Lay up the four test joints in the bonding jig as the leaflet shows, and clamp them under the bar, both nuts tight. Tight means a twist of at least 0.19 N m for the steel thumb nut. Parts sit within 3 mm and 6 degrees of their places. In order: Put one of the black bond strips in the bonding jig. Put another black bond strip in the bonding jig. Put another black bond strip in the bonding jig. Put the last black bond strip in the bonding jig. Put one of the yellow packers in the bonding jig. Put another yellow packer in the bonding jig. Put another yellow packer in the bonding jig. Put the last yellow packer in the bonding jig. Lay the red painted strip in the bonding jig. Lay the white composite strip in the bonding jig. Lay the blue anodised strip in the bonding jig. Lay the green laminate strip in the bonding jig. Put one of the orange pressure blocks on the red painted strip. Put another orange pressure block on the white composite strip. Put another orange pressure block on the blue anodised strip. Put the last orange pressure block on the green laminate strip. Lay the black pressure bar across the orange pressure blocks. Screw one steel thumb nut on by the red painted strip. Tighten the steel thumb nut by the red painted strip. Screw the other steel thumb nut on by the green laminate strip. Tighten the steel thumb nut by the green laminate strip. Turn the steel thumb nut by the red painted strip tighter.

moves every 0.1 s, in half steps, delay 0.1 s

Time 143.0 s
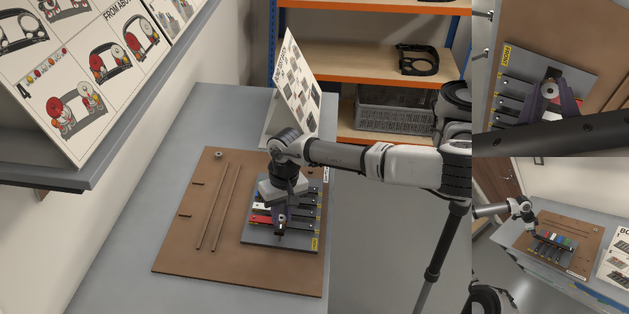C537 R525704456500600500408500462023e596623405

R500512500
R502514500
R502514498
R502510498
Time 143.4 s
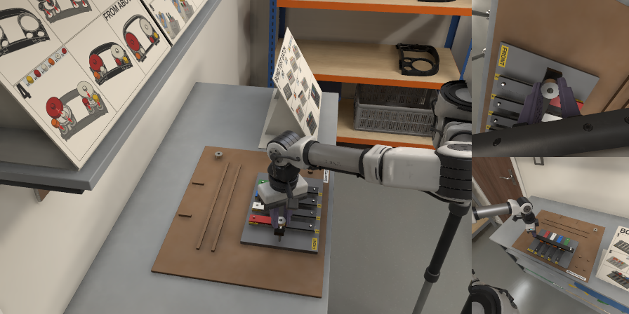C537 R524707456499600500408499462023e595624404

R502506498
hold
hold
R502502498500550498500
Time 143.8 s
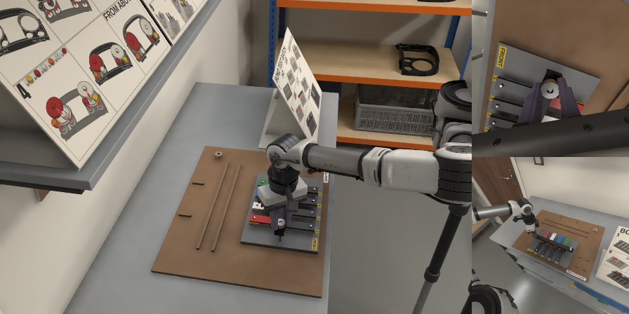C537 R524708456499600500407499462023e595625404

R502502498500600498500
R502502496498620500500
R502502496498622500500e501534488
R500502496500624500500
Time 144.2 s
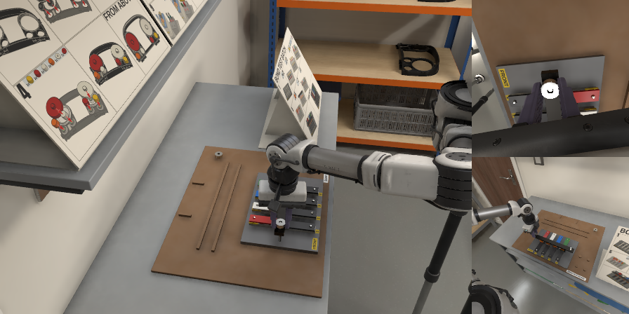C537 R524708456500600500402499518023e595629403

R498502498500624500500
R498502496498622500500
R498502496500622500500
R498502496500624500500
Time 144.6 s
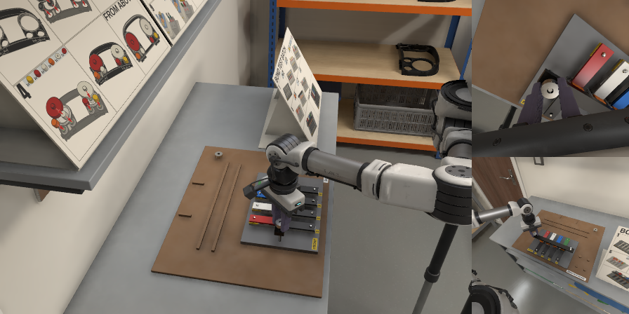C537 R524708456500600500453500588023e595635401

R498502498498624500500
R498502498500622500500
R500502500500622500500
R500502498500624502500
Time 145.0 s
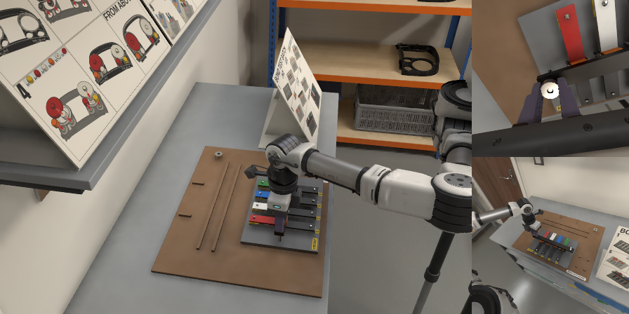C537 R524708456501600500540500592023e594639400

R500502500500624500500
R500502500500622500500
R500502500500622500500
R500502500500624500500
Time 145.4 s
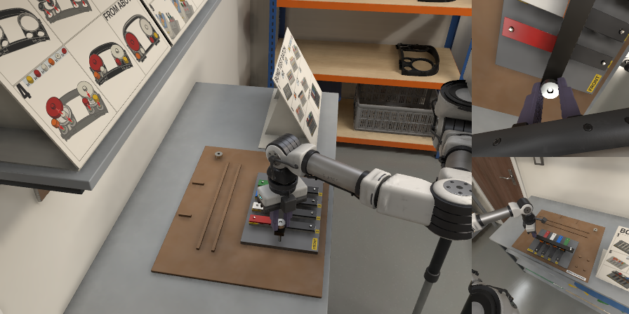C537 R524708456500600500597500526023e595642400

R500502500500624500500e502522496
R500502500500622500500
R502502500500622500500
R502502500500622500500
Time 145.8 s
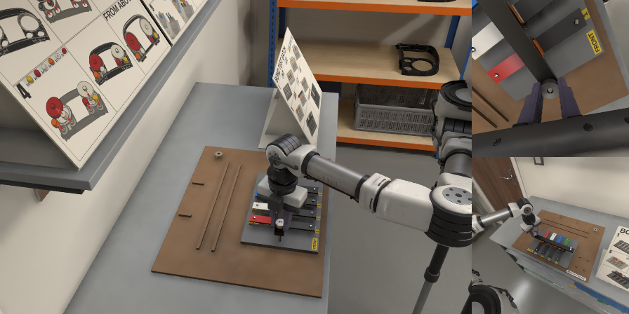C537 R524708456500600500580500440023e595646399

R502500500500622500500
R502500500500622500500
R502500500500614500515
R502500500500572500511
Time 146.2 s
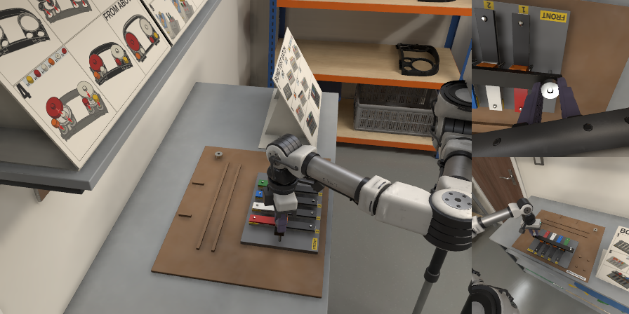C537 R524708456500600500503500400023e595648399

R502500498500528500500
hold
hold
hold
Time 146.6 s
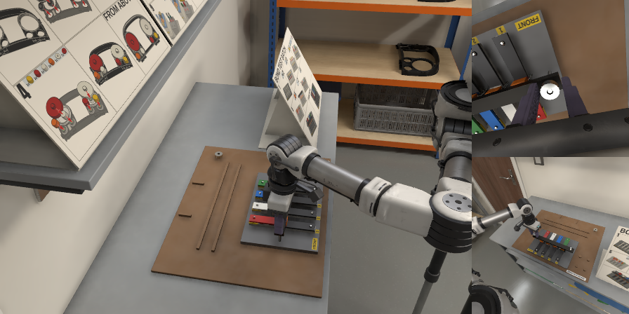C537 R525708456500600500470500404034e595648399

R500500500500492500500
R500500500500450500500
R500500500500404500500
R500500500500382500500e500496500
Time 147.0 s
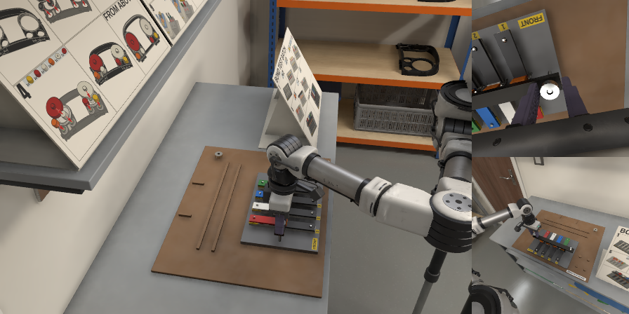C537 R525708456500600500485500401034e595648399

R500500502500378500500
R500500502500378500500
R500500500500378500500
R500500500502378500500
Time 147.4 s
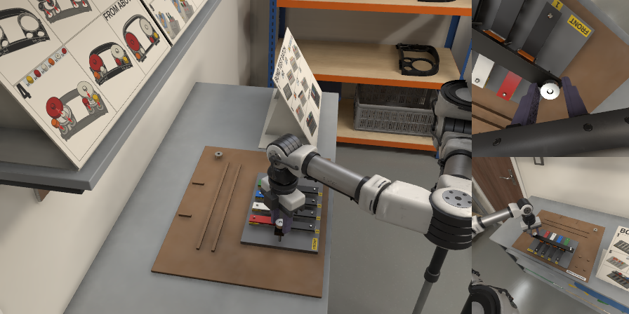C537 R525708456500600499567500426034e595646399

R500500500502378500500
R502500498500378500500
R500500498500378500500
R500500500500378500500
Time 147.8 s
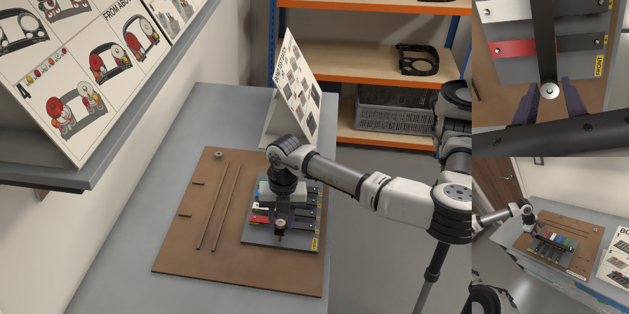C537 R525708456500600500600500506034e595643399

R500500500500378500500
R500502500500380500500
R500500500500380500500e500490502
R500500500500378500500
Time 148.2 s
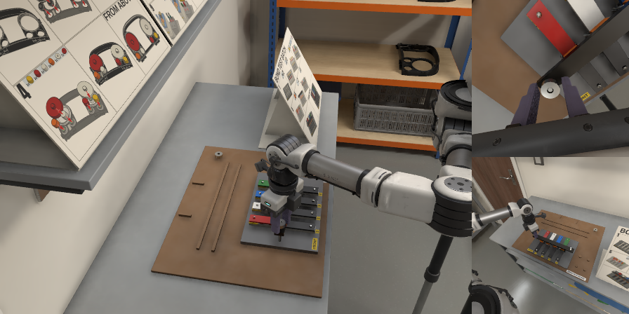C537 R525709456500600500557500582034e595639400

R498500500500378500500
R498500500500378500500
R500498500500378500500
R500498500500378500500
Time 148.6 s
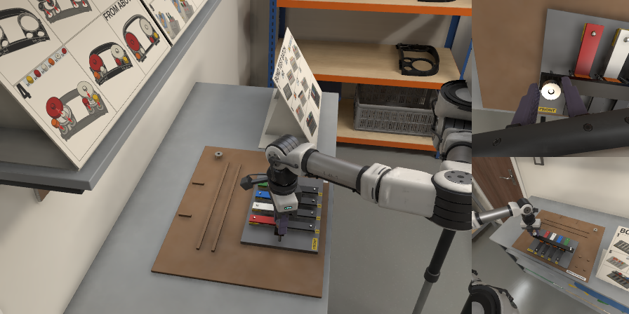C537 R524709456500600500472500596034e595636401

R500498500500378500500
R500500500500378500500
R500500502500378500500
R498498502500378500500e499478508
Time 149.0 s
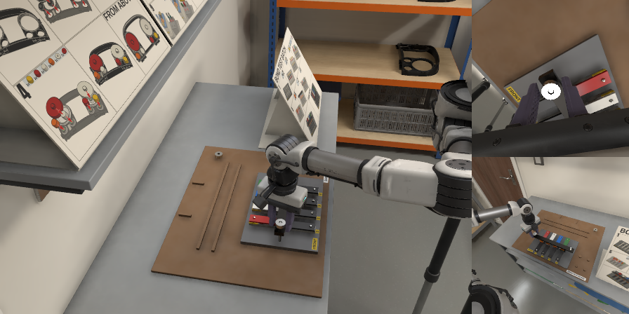C537 R524708456500600500407500537034e595631402

R498498502500386500479
R498500500500428500500
hold
R500502500
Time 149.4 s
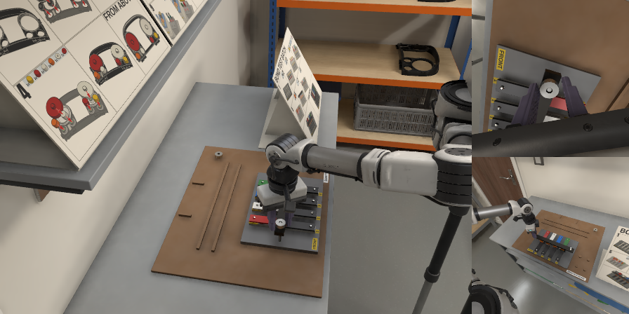C537 R524708456500600500407500464034e594626404

hold
hold
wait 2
R498500500500550500500
R498500500500600500500
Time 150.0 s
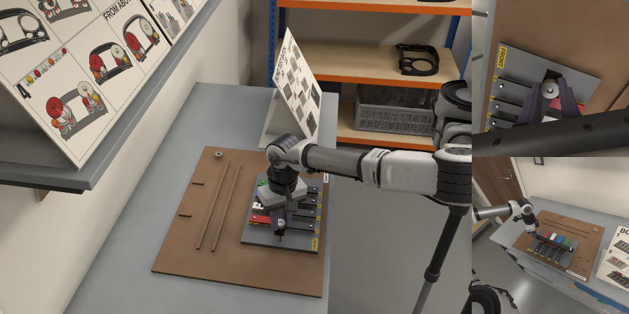C537 R524708456500600500407500462023e594626404

R498500498500622500500
R498500498500624502500
R498500498500624502500
R498500498500624500500e501532490
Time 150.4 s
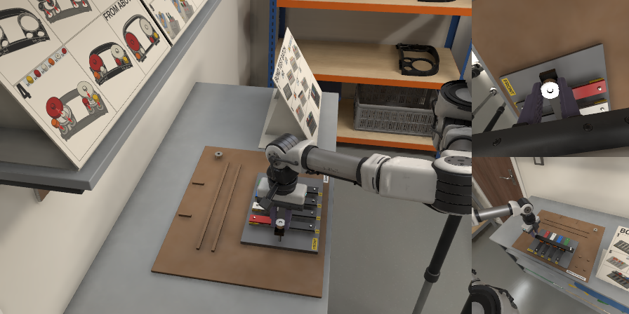C537 R524708456500600500408500540023e594631403

R498500500500624500500
R498500500500624500500
R498500498500624500500
R498500498502624500500
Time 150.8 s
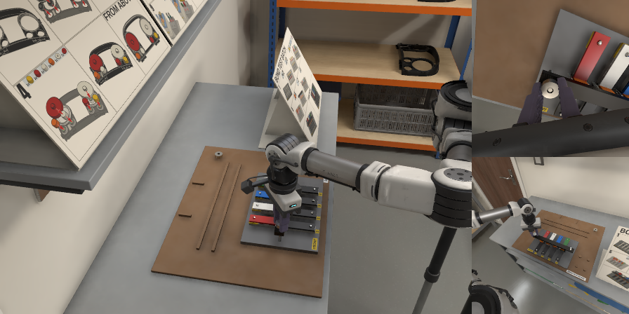C537 R524708456501600500474500597023e594636401

R496500498502624500500
R496500500500624500500
R496500500500622502500
R496500500502622500500
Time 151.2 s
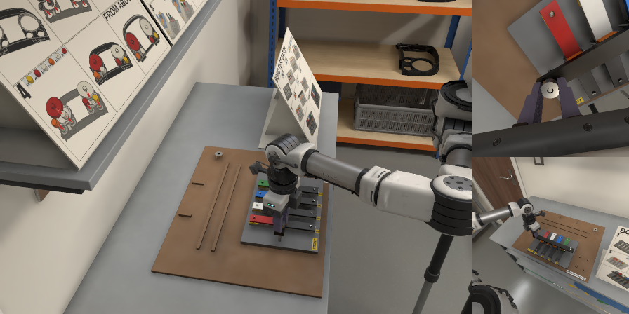C537 R524708456501600499560500580023e594640400

R496500500500624500500
R498500500500624500500
R498500500502624500500
R498500500502624500500
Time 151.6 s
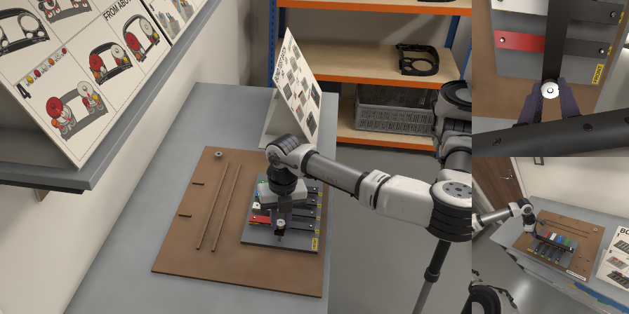C537 R524708456500600499600500503023e594643400

R498502500500624500500
R498502500500624500500
R500502500500622500500
R500502500500622500500e500520498
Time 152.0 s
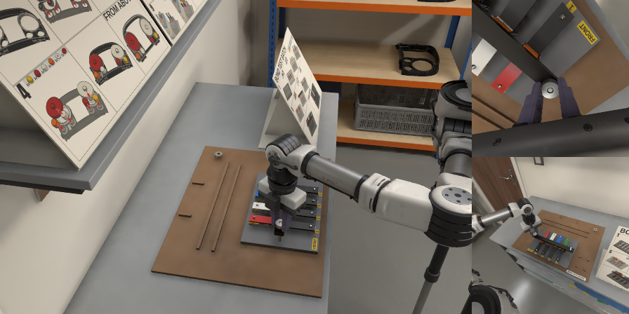C537 R524708456500600500564500423023e594646399

R500502500500622500500
R500502500500614500514
R500502500500572500511
R500500500500528500500
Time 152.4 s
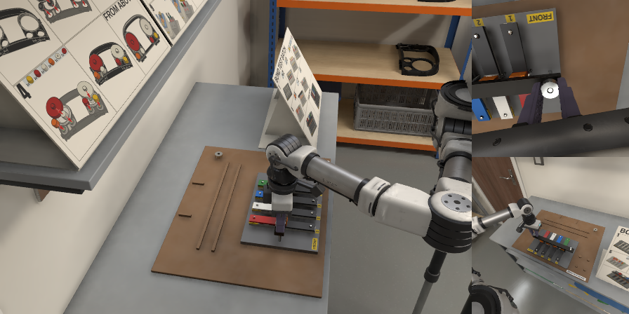C537 R524708456500600500482500402023e594649399

hold
hold
hold
R500500500500490500500
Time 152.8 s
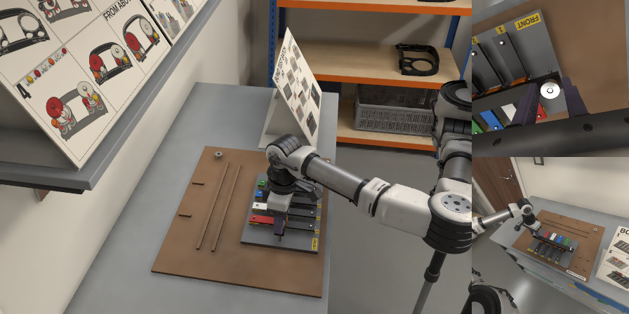C537 R524708456500600500470500405034e594649399

R500500498500450500500
R500500498500404500500
R500500500500382500500
R500500500500378500500
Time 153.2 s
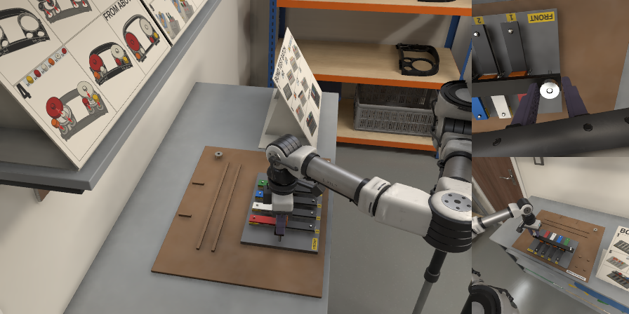C537 R524709456500600500506500400034e594648399

R500500500500378500500
R500498500500378500500
R500498500500378500500e498494502
R500500502500378500500
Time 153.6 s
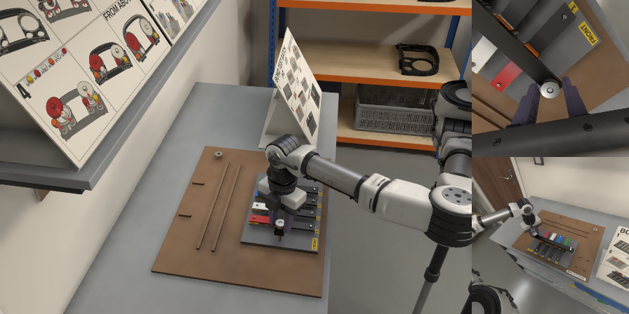C537 R524708456500600499582500442034e594645399

R500500502500378502500
R500500500500380502500
R500500500502380500500
R498500500502378500500
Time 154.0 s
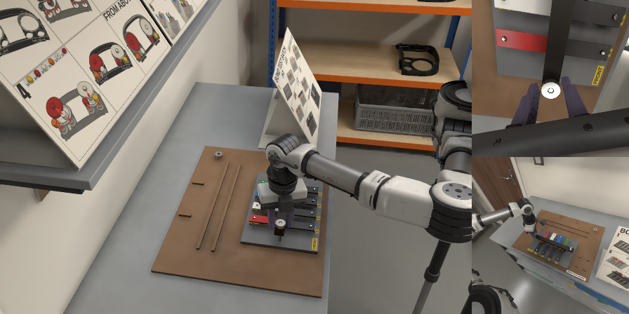C537 R524708456500600499596500528034e594643400

R500500500500378500500
R502500500500378500500
R502500500500378500500
R500502500500378500500e498486504
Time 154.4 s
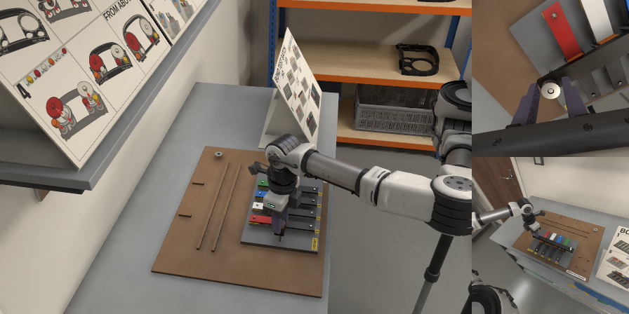C537 R524708456500600500538500592034e595639400

R498500500500378500500
R500500500500378500500
R500500500500378500500
R500500502500378500500
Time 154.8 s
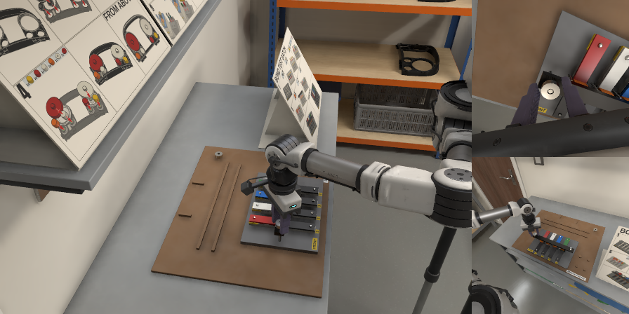C537 R524709456500600500451500587034e595635401

R500500500500378500500e497480508
R500498500500378500500
R500498500500378500500
R500498500500388500479
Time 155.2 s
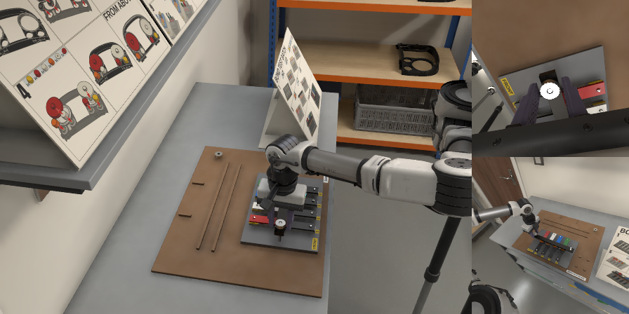C537 R524708456500600500401500516034e595630403

R500500500500430500500
R500500500500474500500
hold
R500500500
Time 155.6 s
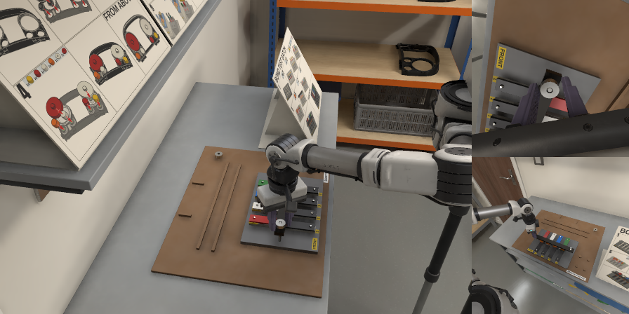C537 R524708456500600500407500463034e594626404

hold
hold
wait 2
R500500500500550500500
R500500500500600500500
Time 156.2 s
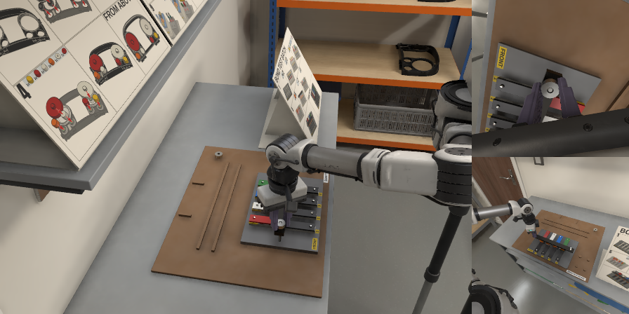C537 R524708456500600500406500466023e594626404

R500500500500620500500e501534488
R500500500500622500500
R500500500500622500500
R498500500500622500500
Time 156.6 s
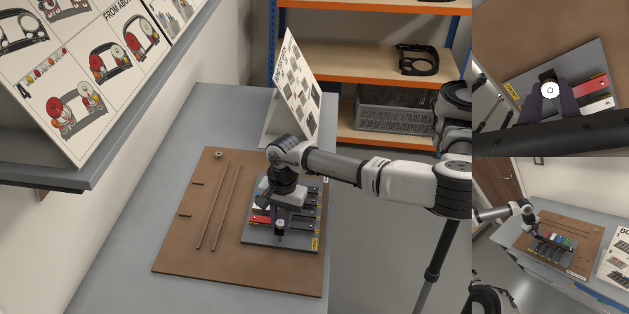C537 R524708456500600500414500551023e595632402

R498502500500622500500
R500502500500622500500
R500500500500622500500
R500500500500622500500
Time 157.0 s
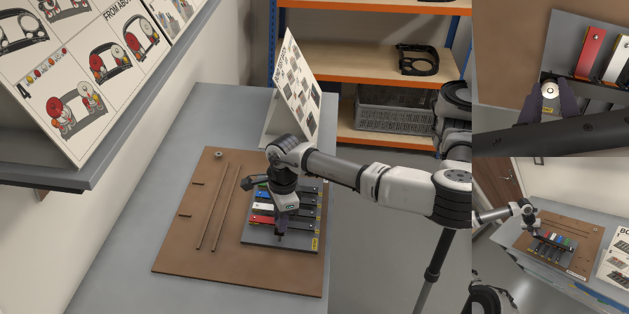C537 R524708456500600500486500599023e594636401

R500500500500622500500
R500500500500622500500
R500500500500620500500
R500500500500620500500e500524496
